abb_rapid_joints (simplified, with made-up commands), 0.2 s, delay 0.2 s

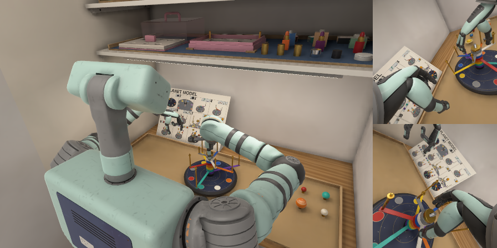R joints 78 29 -62 98 76 -93 85, 504 41 151, 0 0 -100, 91 42 0, 62, tips 12 2 104, 20 76 106, 6 76 105. L joints 47 51 -14 98 103 -101 40, 531 236 196, -9 -15 -98, -87 50 0, 32, tips 13 -9 105, 13 -69 105, 5 -36 63. Torso joints 299. Base. Camera -220 -345 737, 72 50 -48, 54 -84 -6
T_ROB_R: MoveAbsJ [77.5,29.3,-62.1,98.0,75.7,-92.7,84.7], v10, fine, tool0;
T_ROB_R: g_MoveTo 61.9;
T_ROB_R: Set_thumb [12.4,2.0,104.4];
T_ROB_R: Set_index [19.8,76.5,105.7];
T_ROB_R: Set_middle [5.8,76.5,105.2];
T_ROB_L: MoveAbsJ [46.7,50.7,-14.0,98.5,102.5,-101.3,39.8], v10, fine, tool0;
T_ROB_L: g_MoveTo 31.6;
T_ROB_L: Set_thumb [13.2,-8.6,104.5];
T_ROB_L: Set_index [12.9,-69.4,105.5];
T_ROB_L: Set_middle [4.7,-36.2,62.5];
Set_torso [298.9];
Set_base [0.0,0.0,0.0];

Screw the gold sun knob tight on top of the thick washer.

T_ROB_R: MoveAbsJ [80.4,33.4,-59.5,101.5,82.9,-95.5,84.0], v200, fine, tool0;
T_ROB_R: g_MoveTo 62.0;
T_ROB_R: Set_thumb [12.6,2.2,104.3];
T_ROB_R: Set_index [19.7,76.7,105.7];
T_ROB_R: Set_middle [5.7,76.7,105.2];
T_ROB_L: MoveAbsJ [46.7,50.7,-14.0,98.5,102.5,-101.3,39.9], v10, fine, tool0;
T_ROB_L: Set_thumb [13.2,-8.7,104.5];
T_ROB_L: Set_index [13.0,-69.5,105.5];
T_ROB_L: Set_middle [4.7,-36.2,62.6];
Set_base [0.1,0.2,0.0];
